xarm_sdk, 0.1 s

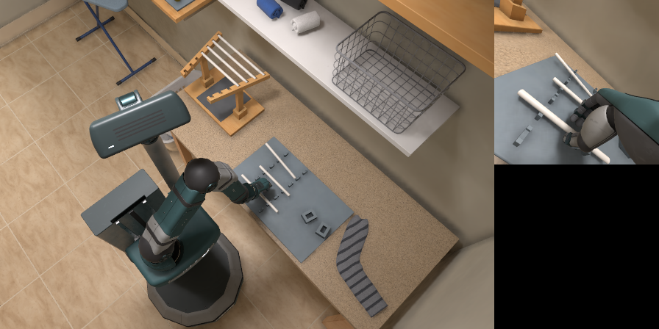R 73 446 47, 0 0 -100, 6 100 0, 23, tips 15 28 125, 21 66 126, 4 66 125. Base. Camera 466 78 1531, -32 25 -91, 66 75 -3
arm.set_servo_cartesian([72.6, 446.0, 46.8, 179.9, 0.0, 176.4])
arm.set_gripper_position(203)
arm.move_thumb(15.2, 27.7, 124.7)
arm.move_index(20.8, 65.5, 125.8)
arm.move_middle(4.5, 65.7, 125.4)
base.move(0.0, 0.0, 0.0)

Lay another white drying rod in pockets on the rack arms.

arm.set_servo_cartesian([71.6, 445.7, 43.6, 180.0, -0.1, 176.4])
arm.set_gripper_position(201)
arm.move_thumb(15.0, 27.8, 124.7)
arm.move_middle(4.4, 66.1, 125.4)
